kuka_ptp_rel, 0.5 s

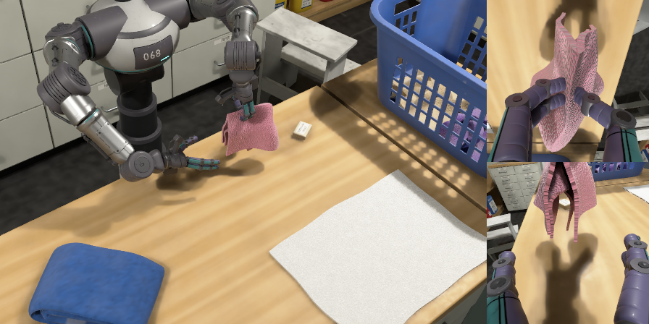R joints 110 29 31 80 47 -57 -41, 412 -56 86, 9 97 -21, 100 -9 0, 83, tips 0 -50 96, 8 49 97, -8 49 97. L joints 117 -1 63 45 -57 -96 35, 420 47 154, 1 10 -99, -100 9 0, 3, tips 0 8 94, 8 -6 95, -8 -6 95. Torso joints 299. Camera 1234 -649 1076, -53 46 -71, 61 79 5

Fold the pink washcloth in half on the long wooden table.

L: PTP_REL {A1 1.06, A2 -7.66, A3 -8.80, A4 -5.47, A5 -6.25, A6 -8.08, A7 -3.40}
L: GRIP(0.0)
L: SET_middle({middle_x 0.0, middle_y 0.9, middle_z -0.6})
